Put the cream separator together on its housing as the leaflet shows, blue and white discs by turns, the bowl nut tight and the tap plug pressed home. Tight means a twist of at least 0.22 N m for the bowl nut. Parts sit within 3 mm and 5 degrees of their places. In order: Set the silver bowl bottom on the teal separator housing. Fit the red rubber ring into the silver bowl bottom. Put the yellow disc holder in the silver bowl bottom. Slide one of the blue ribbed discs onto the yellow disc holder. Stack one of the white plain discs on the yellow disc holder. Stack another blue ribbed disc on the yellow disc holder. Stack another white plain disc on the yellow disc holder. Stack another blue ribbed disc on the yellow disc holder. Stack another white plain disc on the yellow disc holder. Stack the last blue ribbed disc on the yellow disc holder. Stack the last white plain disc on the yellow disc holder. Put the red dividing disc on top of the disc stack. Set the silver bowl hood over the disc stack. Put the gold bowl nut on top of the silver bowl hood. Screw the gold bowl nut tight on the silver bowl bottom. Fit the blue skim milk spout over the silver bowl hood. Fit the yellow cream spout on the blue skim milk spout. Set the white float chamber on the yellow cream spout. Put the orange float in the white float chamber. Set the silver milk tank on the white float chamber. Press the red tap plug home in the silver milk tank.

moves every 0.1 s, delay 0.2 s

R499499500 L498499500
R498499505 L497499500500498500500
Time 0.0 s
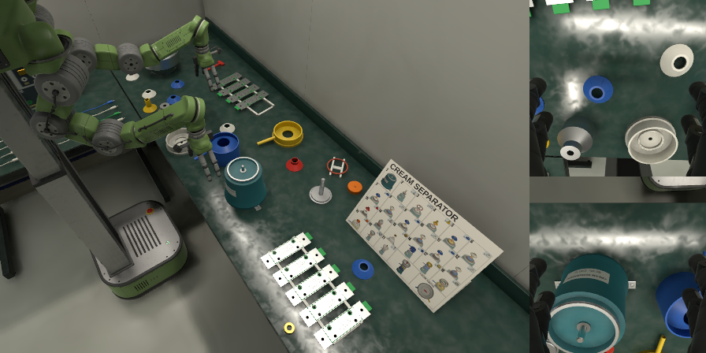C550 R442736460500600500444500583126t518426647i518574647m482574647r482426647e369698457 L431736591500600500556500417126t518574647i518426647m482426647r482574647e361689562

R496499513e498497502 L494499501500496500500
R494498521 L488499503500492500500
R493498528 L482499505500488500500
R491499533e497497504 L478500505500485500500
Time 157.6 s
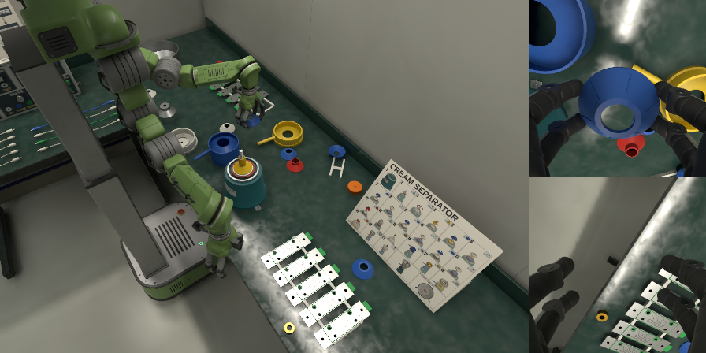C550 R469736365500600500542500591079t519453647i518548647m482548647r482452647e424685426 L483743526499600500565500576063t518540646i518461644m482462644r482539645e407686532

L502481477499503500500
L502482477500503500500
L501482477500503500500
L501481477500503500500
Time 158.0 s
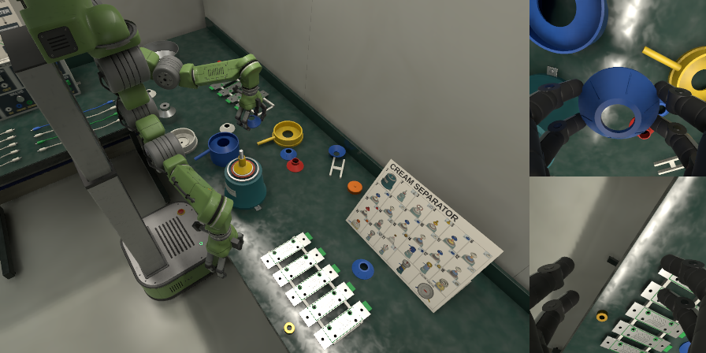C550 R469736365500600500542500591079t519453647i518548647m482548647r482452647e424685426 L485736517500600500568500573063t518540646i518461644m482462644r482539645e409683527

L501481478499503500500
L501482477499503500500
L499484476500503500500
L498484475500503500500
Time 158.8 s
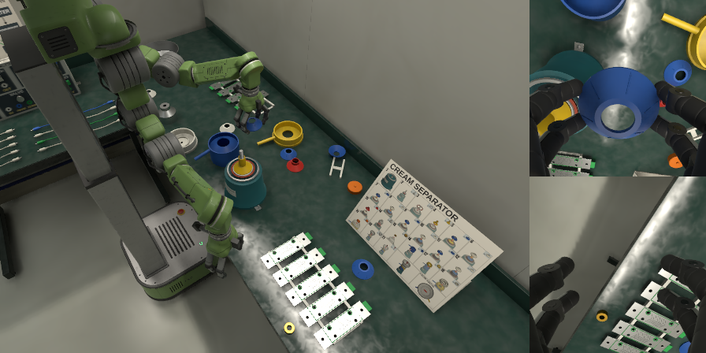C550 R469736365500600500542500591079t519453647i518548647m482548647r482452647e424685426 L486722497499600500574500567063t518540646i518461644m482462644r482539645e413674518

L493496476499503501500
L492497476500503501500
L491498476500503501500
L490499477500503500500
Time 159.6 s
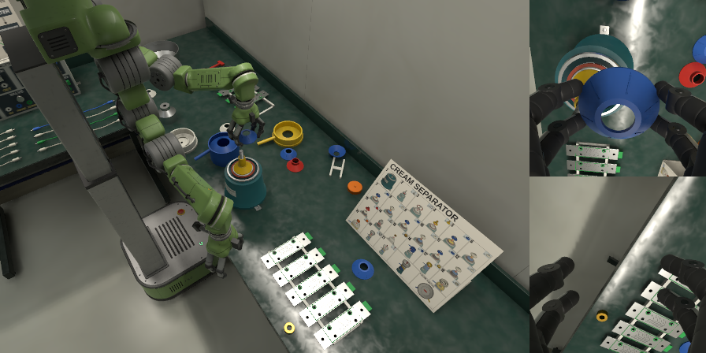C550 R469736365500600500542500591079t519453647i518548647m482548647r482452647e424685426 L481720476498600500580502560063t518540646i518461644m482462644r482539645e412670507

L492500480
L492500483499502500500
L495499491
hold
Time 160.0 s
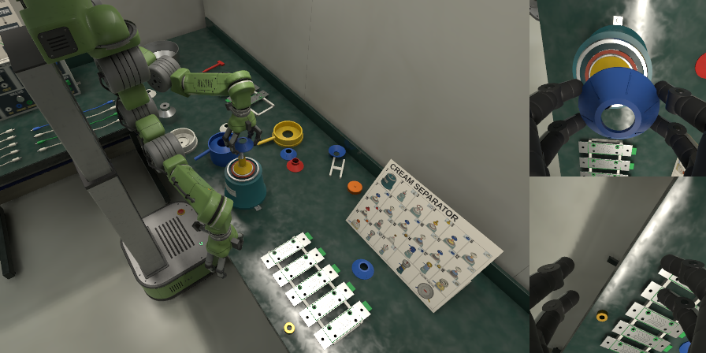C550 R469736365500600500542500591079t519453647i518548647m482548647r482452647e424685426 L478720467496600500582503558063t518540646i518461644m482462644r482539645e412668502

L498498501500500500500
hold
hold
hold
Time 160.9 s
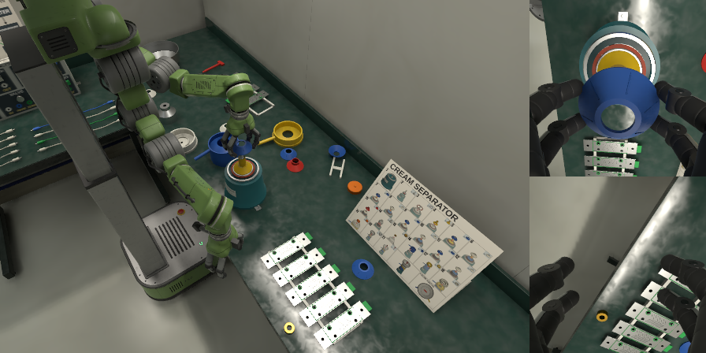C550 R469736365500600500542500591079t519453647i518548647m482548647r482452647e424685426 L477720464496600500582503557063t518540646i518461644m482462644r482539645e412668501

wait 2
Re501496499 L498502501e500494499
L497505501
L496508501500500500500
L496511501
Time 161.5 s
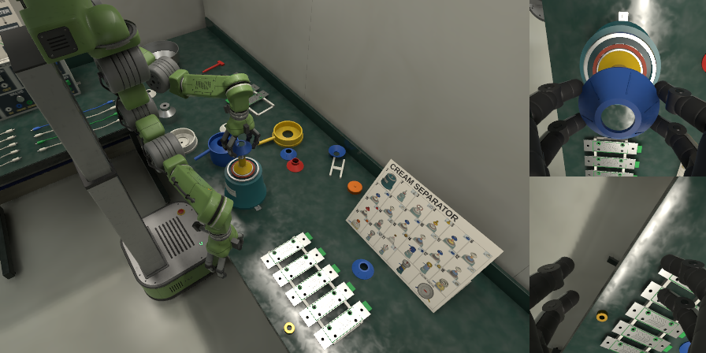C550 R469736365500600500542500591079t519453647i518548647m482548647r482452647e424685426 L477720464496600500582503557063t518540646i518461644m482462644r482539645e412667501

L498512501
L498513501
L499513501500500500500
L499513501
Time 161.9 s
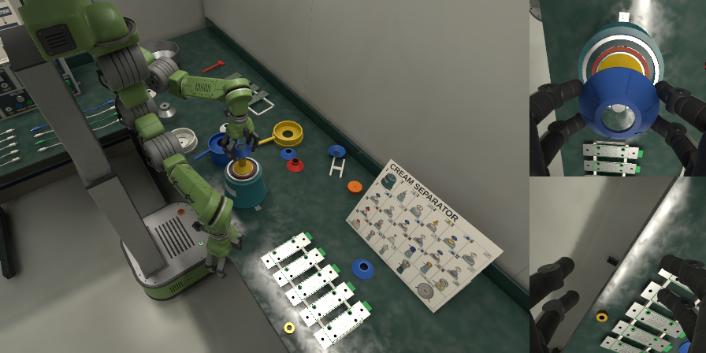C550 R469736365500600500542500591079t519453647i518548647m482548647r482452647e424684427 L476725464496600500582503557063t518540646i518461644m482462644r482539645e411668501

L499513501
L498514501
L498513501
L497511501
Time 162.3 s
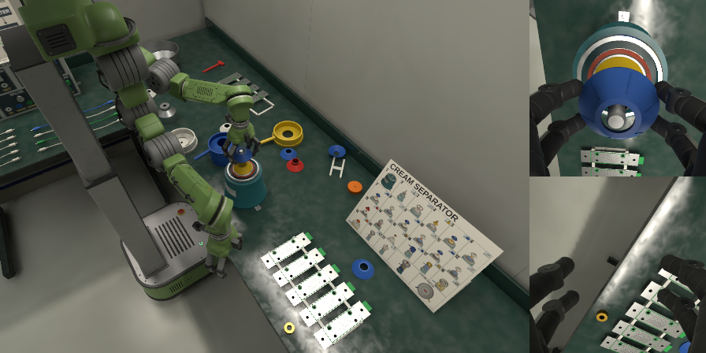C550 R469736365500600500542500591079t519453647i518548647m482548647r482452647e424684427 L477731465495600500582504557063t518540646i518461644m482462644r482539645e411670502

hold
L498501500
L499499500
hold
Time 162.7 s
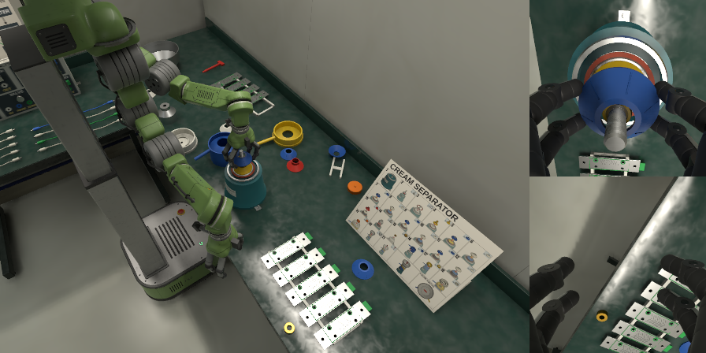C550 R469736365500600500542500591079t519453647i518548647m482548647r482452647e424684427 L476736465496600500582504557063t518540646i518461644m482462644r482539645e411671502

hold
L498500500
L498501499
L498501499
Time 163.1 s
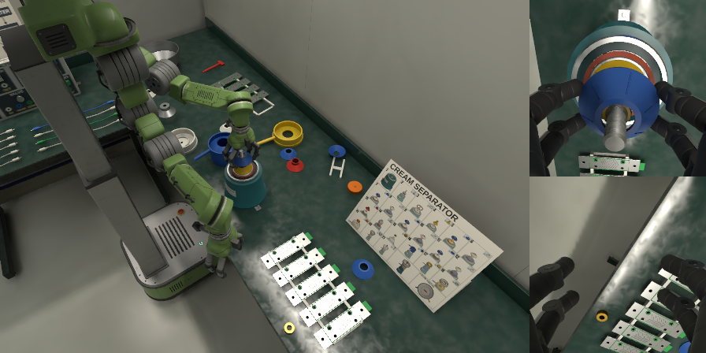C550 R469736365500600500542500591079t519453647i518548647m482548647r482452647e424684427 L477736465496600500582503557063t518540646i518461644m482462644r482539645e411671502

L498502500
L497503501
L497503501
L498503501
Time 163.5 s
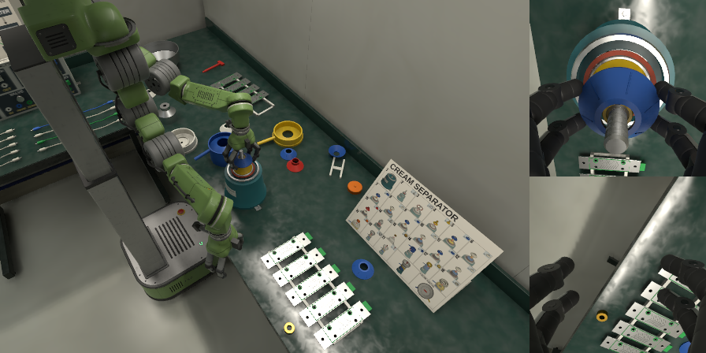C550 R469736365500600500542500591079t519453647i518548647m482548647r482452647e424684427 L477737464496600500582504557063t518540646i518461644m482462644r482539645e411671501

L498504501
L498506500
L498508500
L499509500
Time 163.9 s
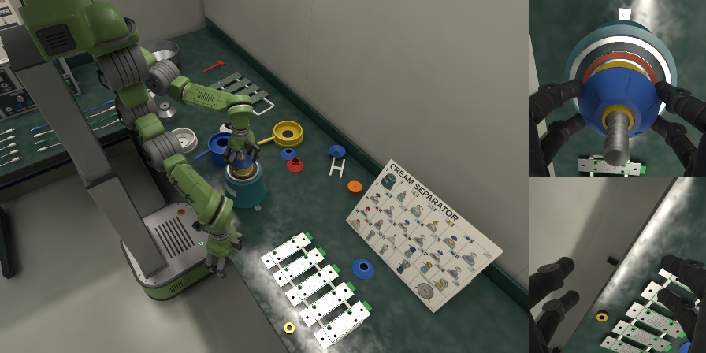C550 R469736365500600500542500591079t519453647i518548647m482548647r482452647e424684427 L476739464496600500582503557063t518540646i518461644m482462644r482539645e411671501

L499508501
L498508501
L498508501
L498505501
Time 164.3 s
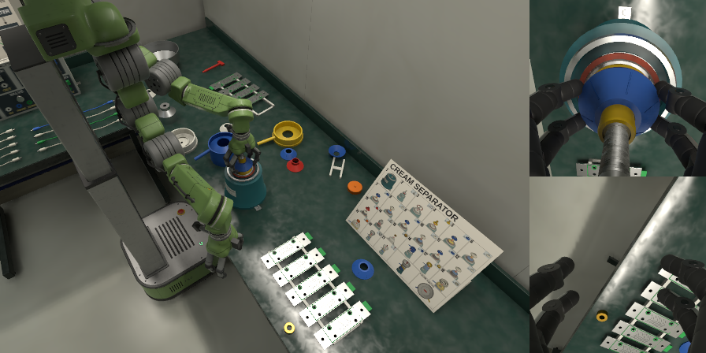C550 R469736365500600500542500591079t519453647i518548647m482548647r482452647e424684427 L477743464496600500582504557063t518540646i518461644m482462644r482539645e412670501

hold
hold
hold
Lt500499500i500502500m500501500r500498500
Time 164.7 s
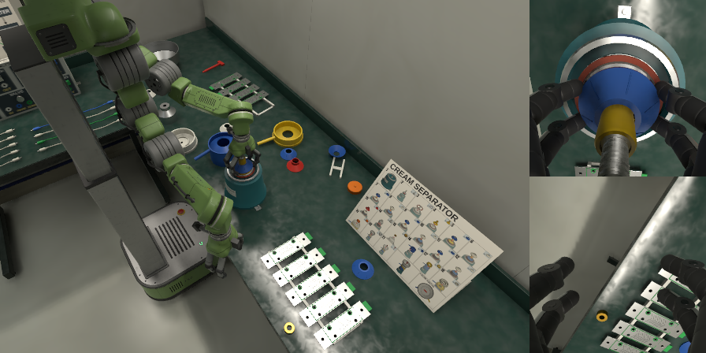C550 R469736365500600500542500591079t519453647i518548647m482548647r482452647e424684427 L477745464496600500582503557063t518540646i518461644m482462644r482539645e412670501

Lt500500499i500500501m500500501r500499500
Lt500501501i500499501m500499501r500501501
Lt500502501i500499502m500499502r500502502
Lt500503502i500498502m500498502r500503502
hold
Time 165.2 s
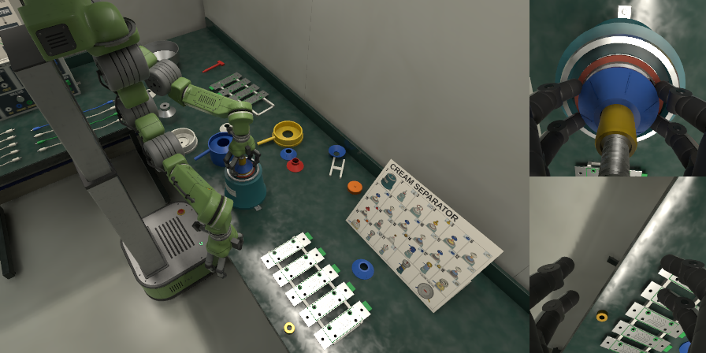C550 R469736365500600500542500591079t519453647i518548647m482548647r482452647e424684427 L477745464496600500582503557065t518541646i518460645m482460645r482539645e412671501

Lt500501500
Lr500502501
Lt500499500
Lr500503500
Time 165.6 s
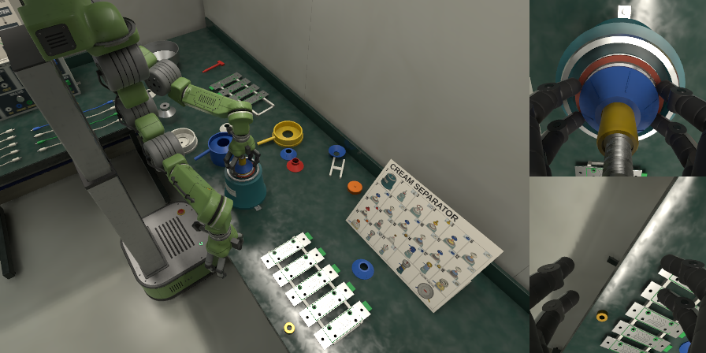C550 R469736365500600500542500591079t519453647i518548647m482548647r482452647e424684427 L477745464496600500582503557070t518543647i518458647m482459647r482541647e412671501

hold
hold
hold
hold
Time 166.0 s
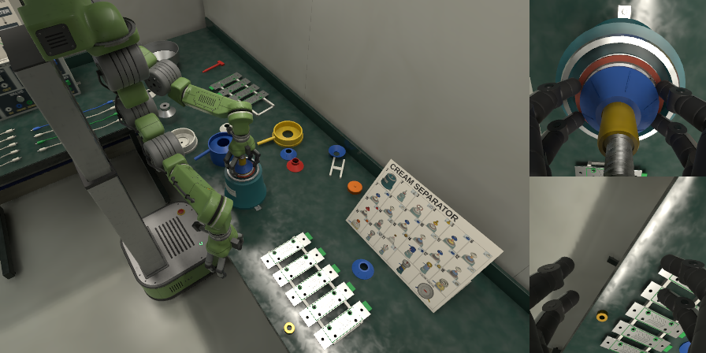C550 R469736365500600500542500591079t519453647i518548647m482548647r482452647e424684427 L477745464496600500582503557069t518543647i518458647m482458647r482541647e412671501

hold
Re501495499 L498491501t500498495i500502495m500501495r500500496e501489499
L498482501t500497499i500504499m500503499r500497499
L499473500500500499500t500496499i500505499m500505499r500494499
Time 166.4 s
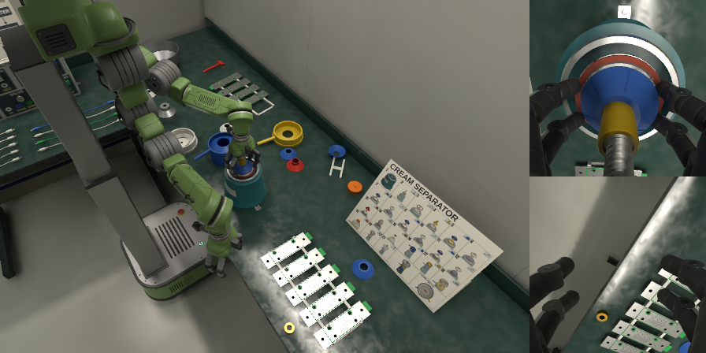C550 R469736365500600500542500591079t519453647i518548647m482548647r482452647e424684427 L477745464496600500582503557068t518542647i518458647m482459647r482542647e412671501

L498472501t500496499i500505499m500505499r500493499
L498468500500500498500t500501497i500498497m500498497r500501497
L498468501t500501500i500499500m500499500r500501500
L498469503501501499500t500503498i500496498m500496498r500504498
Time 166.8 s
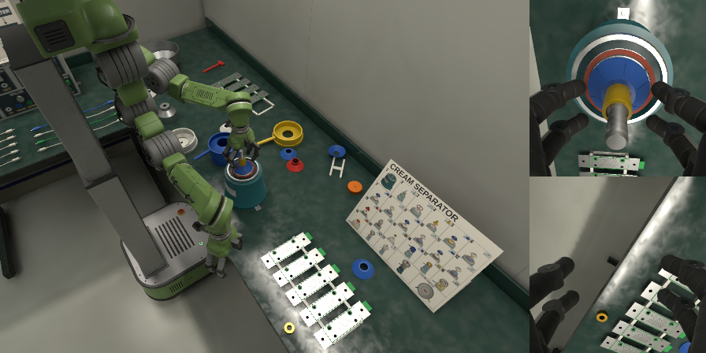C550 R469736365500600500542500591079t519453647i518548647m482548647r482452647e424683427 L477734464497600500582502557057t518537644i518464644m482464644r482536644e411669502

L500470506501500499500t500501499
L502478518500498499500
L504486531500497500500
L506494543500495500500r500501500
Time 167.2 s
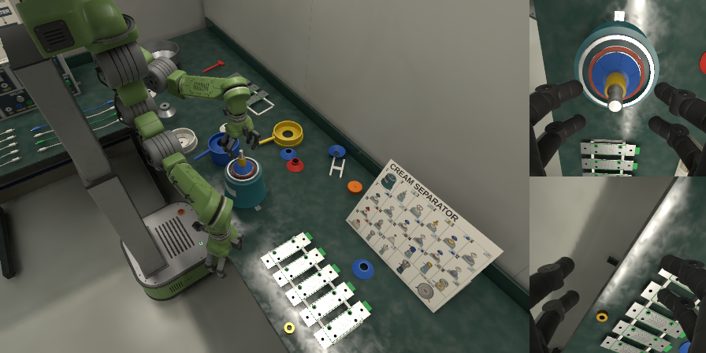C550 R469736365500600500542500591079t519453647i518548647m482548647r482452647e424683427 L477722466500600500582500557064t518540642i518461642m482461642r482539642e410669502

L507497550500494500500
L507500555501494500500
L507500555501494500500
L503502554501494501500
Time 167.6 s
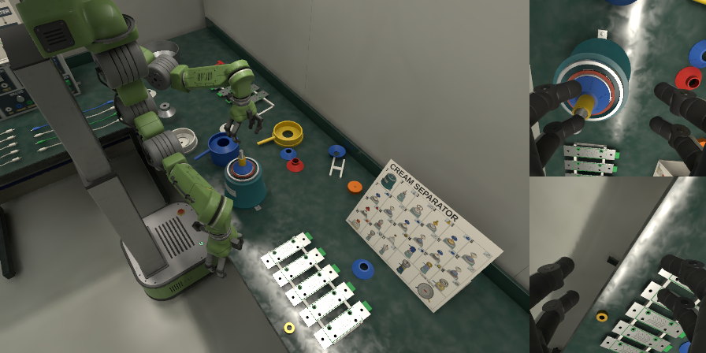C550 R469736365500600500542500591079t519453647i518548647m482548647r482452647e424683427 L480720484500600500578500563064t518540642i518460642m482460642r482540642e409672511

L499503554500494501500
L495505553500493500500
L492507552501492500500
L488509551501492500500
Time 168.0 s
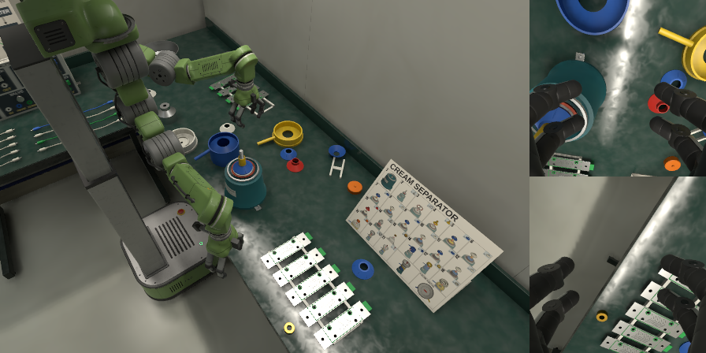C550 R469736365500600500542500591079t519453647i518548647m482548647r482452647e424683427 L481721507499600500572501569064t518540642i518460642m482460642r482540642e408675522

L484511550501492500500
L481513549501491500500
L480514549500491500500
L479515549500491501500
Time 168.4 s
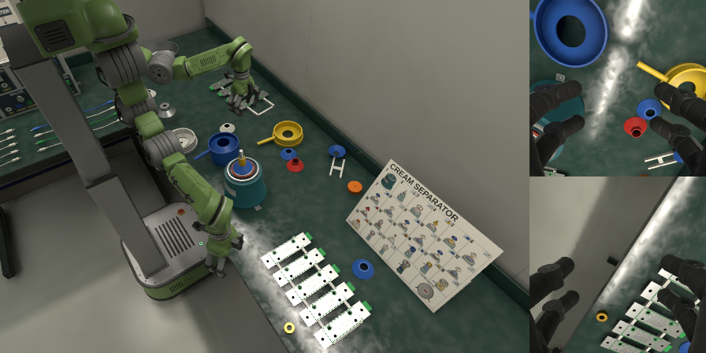C550 R469736365500600500542500591079t519453647i518548647m482548647r482452647e424683427 L476725528500600500564500577064t518540642i518460642m482460642r482540642e403681531

L478515549501491501500
L479513548501492500500
L479513548501492500500
L479514547500491500500
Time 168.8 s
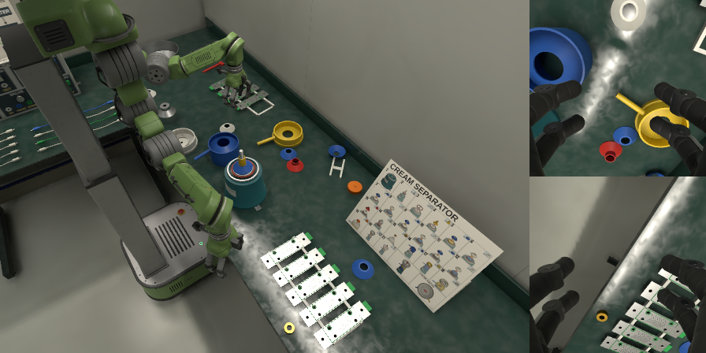C550 R469736365500600500542500591079t519453647i518548647m482548647r482452647e424683426 L468731548500600500553500585064t518540642i518460642m482460642r482540642e395687540

L478516547500491500500
L477515547501491500500
L476513547501491501500
L475512545501491500500
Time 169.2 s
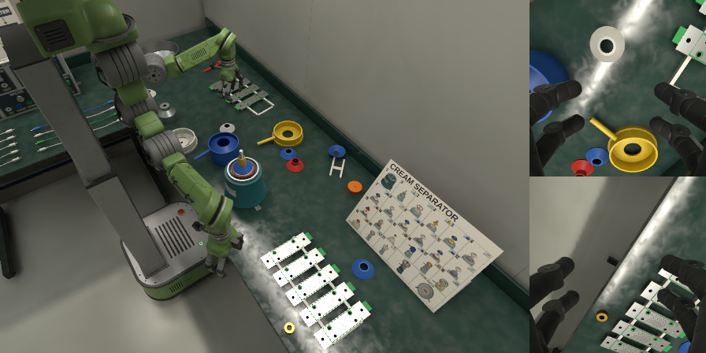C550 R469736365500600500542500591079t519453647i518548647m482548647r482452647e424683426 L460738567500600500542500591064t518540642i518460642m482460642r482540642e388691547

L473512543500491500500
L468513542501491500500
L465513540501492500500
L462512538501492500500
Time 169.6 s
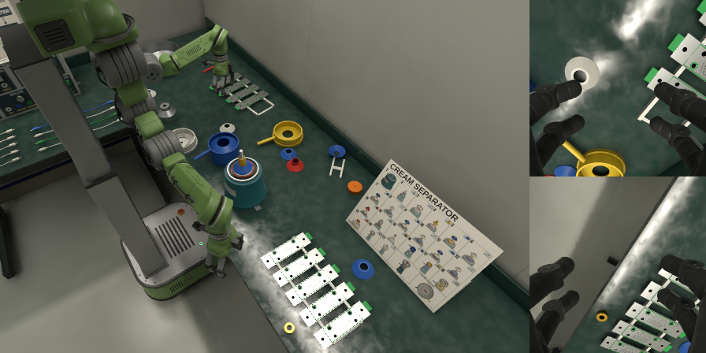C550 R469736365500600500542500591079t519453647i518548647m482548647r482452647e424683426 L449743586500600500530501595064t518540642i518460642m482460642r482540642e382694552

L460512536500492500500
L458512534500492500500
L457512531501492501500
L456511530501492501500
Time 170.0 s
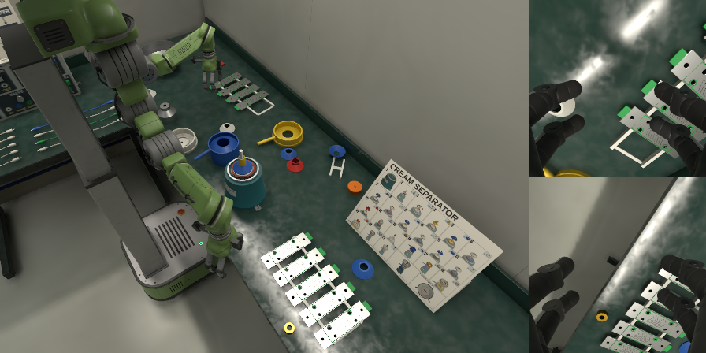C550 R469736365500600500542500591079t519453647i518548647m482548647r482452647e424683426 L433748601500600499519500598064t518540642i518460642m482460642r482540642e374697555

L454511528500492501500
L453510526500492500500
L452510525501492500500
L452511526501492501500
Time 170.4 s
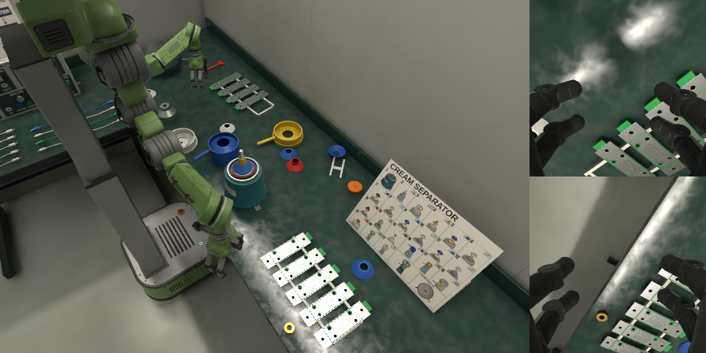C550 R469736365500600500542500591079t519453647i518548647m482548647r482452647e424683426 L415753613500600499507501600064t518540642i518460642m482460642r482540642e366700556

L453511528501493501500
L453509528501493500500
L452508526500492500500
L452510522500492501500
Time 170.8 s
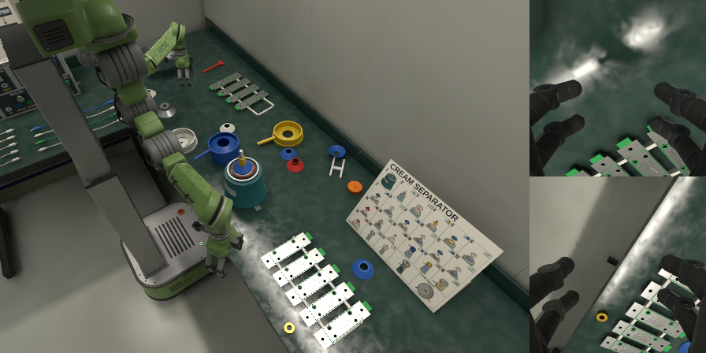C550 R469736365500600500542500591079t519453647i518548647m482548647r482452647e424683426 L396757624500600500496500600064t518540642i518460642m482460642r482540642e360701557

L453512519501493501500
L457512515501494501500
L462511511501494500500
L466510507501495501500
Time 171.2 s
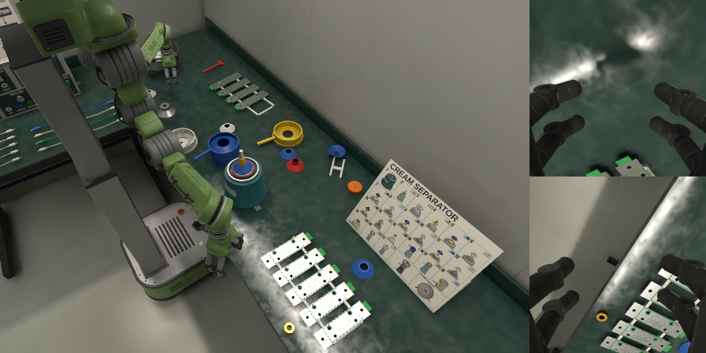C550 R469736365500600500542500591079t519453647i518548647m482548647r482452647e424683426 L376762633500600500485500599064t518540642i518460642m482460642r482540642e355702560

L467511505500495501500
L466511503500495501500
L465512502500495500500
L465513499500496500500
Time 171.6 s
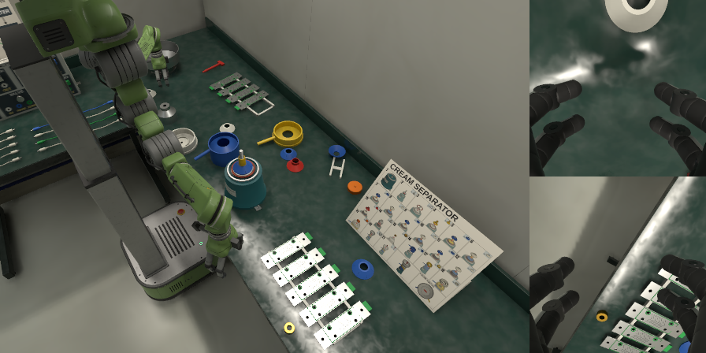C550 R469736365500600500542500591079t519453647i518548647m482548647r482452647e424683426 L362767636499600500478500598064t518540642i518460642m482460642r482540642e351703560

L466512499501496500500
L466511498501496501500
L466510497500495501500
L472509498500496501500
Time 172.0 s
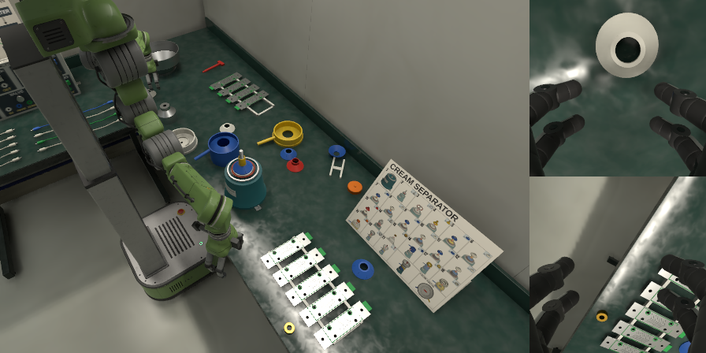C550 R469736365500600500542500591079t519453647i518548647m482548647r482452647e424683426 L348772636500600500472500596064t518540642i518460642m482460642r482540642e348703560

L479508499500497500500
L489505499
hold
hold
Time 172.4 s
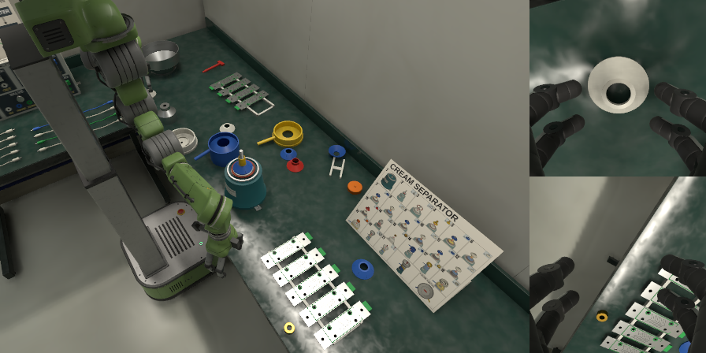C550 R469736365500600500542500591079t519453647i518548647m482548647r482452647e424683426 L337776635500600500467500594064t518540642i518460642m482460642r482540642e345704559

hold
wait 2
L500500500
L501500500
hold
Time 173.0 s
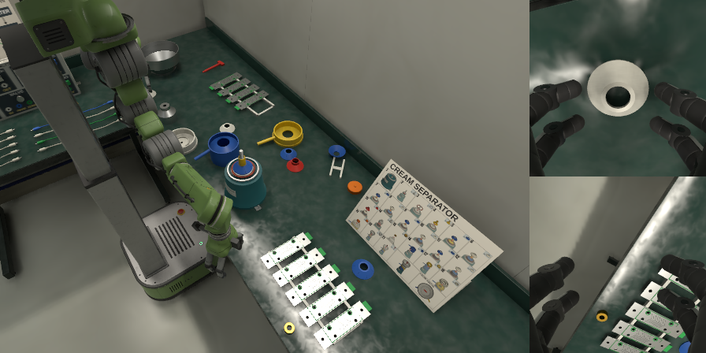C550 R469736365500600500542500591079t519453647i518548647m482548647r482452647e424683426 L337776635500600500467500594064t518540642i518460642m482460642r482540642e345704559

hold
hold
L499505500
L499511501
L499514501
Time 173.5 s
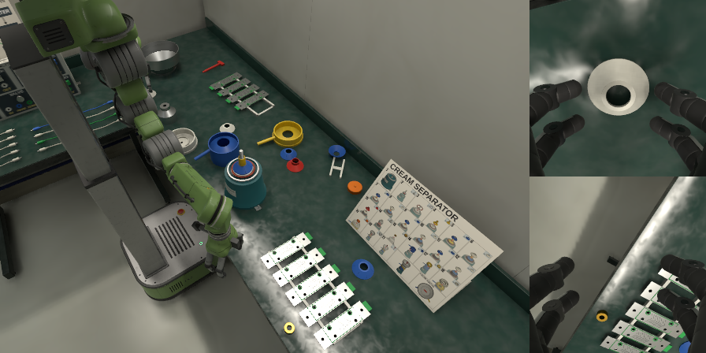C550 R469736365500600500542500591079t519453647i518548647m482548647r482452647e424683426 L338776635499600500467500594064t518540642i518460642m482460642r482540642e345704559

L500513501
L500512499
L500510500501500500500
L500509499
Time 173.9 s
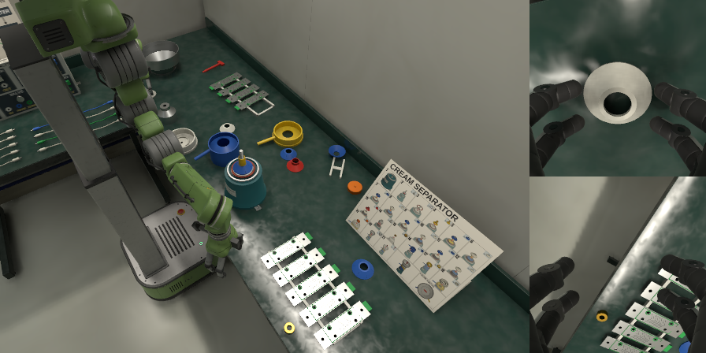C550 R469736365500600500542500591079t519453647i518548647m482548647r482452647e424683426 L338781635500600499467500594064t518540642i518460642m482460642r482540642e345704560

L500506499
L500504500
L499505500
L499505500
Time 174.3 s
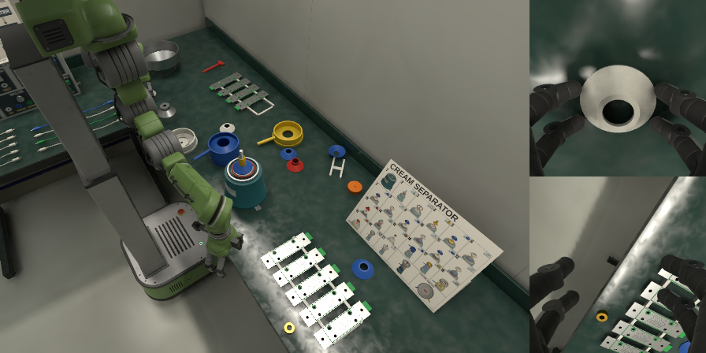C550 R469736365500600500542500591079t519453647i518548647m482548647r482452647e424683426 L338784635500600500467500594064t518540642i518460642m482460642r482540642e345705561

L499506499
Lt500501500i500500501m500500501
hold
hold
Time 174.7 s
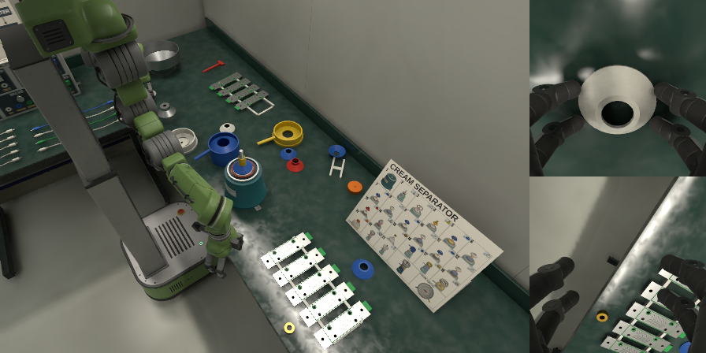C550 R469736365500600500542500591079t519453647i518548647m482548647r482452647e424683426 L338785635500600501467499594065t518540642i518459641m482459641r482540642e345705561

Lt500496494i500504495m500504495r500496495
Lt500497499i500505499m500505499r500496499
L499505500t500494499i500510499m500510499r500491499
Lm500507501r500494501
